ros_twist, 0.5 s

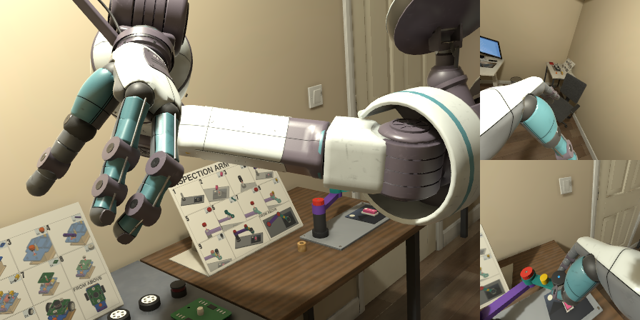R 647 -348 151, 34 54 -77, 84 -54 -1, 18, tips 21 31 153, 23 83 155, 9 56 78. L -48 818 583, -8 71 -70, 99 10 0, 119, tips 21 14 152, 30 -130 154, 6 -130 154. Base. Camera -489 946 720, 79 -55 -27, -59 -80 -10

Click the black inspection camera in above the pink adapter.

right_twist: {linear: {x: 0.000, y: -0.001, z: -0.018}, angular: {x: 0.00, y: 0.00, z: 0.00}}
right_gripper: {position: 0.003}
right_thumb: {thumb_x: 0.003, thumb_y: 0.000, thumb_z: 0.000}
right_index: {index_x: 0.000, index_y: 0.000, index_z: 0.000}
right_middle: {middle_x: 0.000, middle_y: 0.000, middle_z: 0.000}
left_twist: {linear: {x: 0.000, y: 0.000, z: 0.000}, angular: {x: 0.00, y: 0.00, z: 0.00}}
left_gripper: {position: 0.119}
left_thumb: {thumb_x: 0.000, thumb_y: 0.000, thumb_z: 0.000}
left_index: {index_x: 0.000, index_y: 0.000, index_z: 0.000}
left_middle: {middle_x: 0.000, middle_y: 0.000, middle_z: 0.000}
cmd_vel: {linear: {x: 0.000, y: 0.000}, angular: {z: 0.000}}
